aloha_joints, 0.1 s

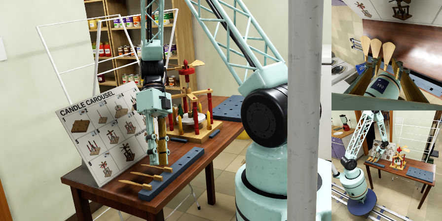R joints 34 36 130 26 43 -48, 444 -158 57, -18 49 -86, -22 -87 -45, 43. Torso joints 25. Base. Camera -14 801 579, 37 -87 -31, -93 -36 -11
[0.599, 0.626, 2.275, 0.459, 0.751, -0.842, 0.25, 0.025, 0.000, 0.000, 0.000]

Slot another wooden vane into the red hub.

[0.590, 0.633, 2.289, 0.472, 0.723, -0.850, 0.25, 0.025, 0.000, 0.000, 0.000]
